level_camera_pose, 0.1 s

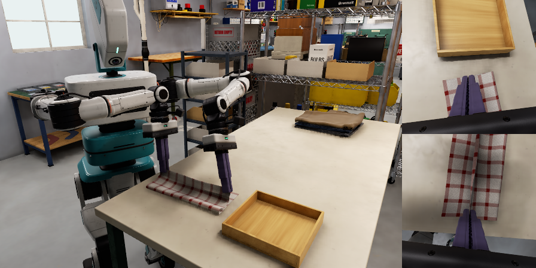R -136 456 907, 6 97 -23, -58 -15 -80, 2. L 73 456 767, 13 88 -45, -56 -31 -77, 2. Base. Camera 499, -1 34 94, 100 2 0
R466614477506597477442485420002 L518614442513588455444469423002 B500500500

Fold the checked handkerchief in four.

R467616478505597477442484420005 L519616443513588454445468423006
